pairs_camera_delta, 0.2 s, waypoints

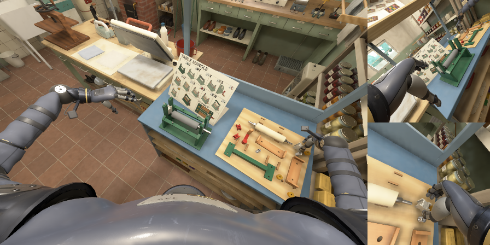R 663 124 727, 0 53 85, 76 -55 34, 40, tips 13 19 124, 21 73 125, 4 74 125, -13 87 121, -31 111 98. L -282 -81 630, 41 34 85, -84 51 20, 96, tips 15 12 123, 21 -106 124, 4 -106 125, -13 -107 122, -28 -104 102. Base. Camera 746, 0 -52 -85

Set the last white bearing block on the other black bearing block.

R: position x=+0 y=+8 z=+13 rotation rx=+0.5 ry=+0.1 rz=+0.0 thumb thumb_x=+0 thumb_y=+0 thumb_z=+0 index index_x=+0 index_y=+0 index_z=+0 middle middle_x=+0 middle_y=+0 middle_z=+0 ring ring_x=+0 ring_y=+0 ring_z=+0 little little_x=+0 little_y=+1 little_z=+0 | L: position x=+0 y=+0 z=+0 | base forward=+0 left=+0 turn_left=+0.0
